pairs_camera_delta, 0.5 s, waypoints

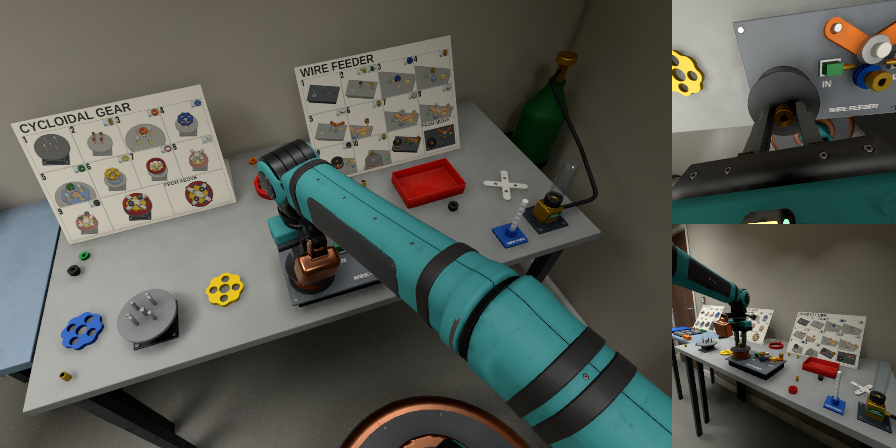R -55 64 768, 6 64 76, 91 -35 22, 32. Camera 734, -6 -64 -76

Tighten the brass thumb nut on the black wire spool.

position x=+0 y=+0 z=+0 rotation rx=+0.0 ry=+0.1 rz=+0.0 grip=-32
